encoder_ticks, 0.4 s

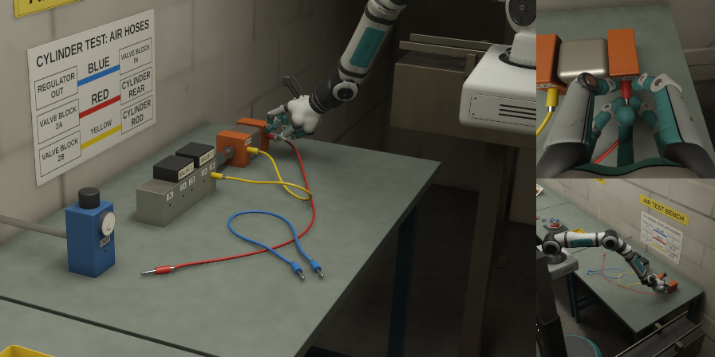R joints 37 80 69 118 24 2, 717 -386 55, 73 -10 -68, -62 -51 -59, 26, tips 0 -28 146, 27 -9 147, 7 12 147, 12 -17 93, -10 1 144. Torso joints 912. Base. Camera -55 1714 826, 33 -87 -37, -93 -37 3
2472,2957,2833,3394,2323,2075,26,0,-28,146,27,-9,147,7,12,147,12,-17,93,-10,1,144,912,0,0,2048

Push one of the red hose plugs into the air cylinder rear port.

2478,2958,2847,3419,2341,2040,10,0,-28,146,27,-9,147,-3,-3,137,12,-17,93,8,4,132,912,1,0,2049
